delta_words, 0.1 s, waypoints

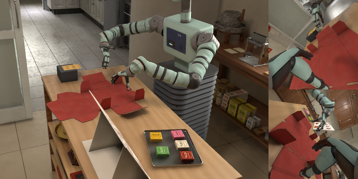R -156 761 1791, -19 94 -29, 27 -24 -93, 66, tips 13 0 105, 17 77 105, 3 81 105. L -39 764 1530, -14 99 6, 84 15 -52, 81, tips 13 10 103, 18 -89 104, 4 -90 105. Base. Camera 877, 2 46 89, 100 -5 0

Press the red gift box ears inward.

R right 54 down 5 near 2 tipaway 3 ccw 9 tipleft 10 close 16t500508500i500491500m500491500 L left 41 down 14 away 76 tipnear 2 cw 4 tipright 3t500500500i499500500m500500500 B500500500
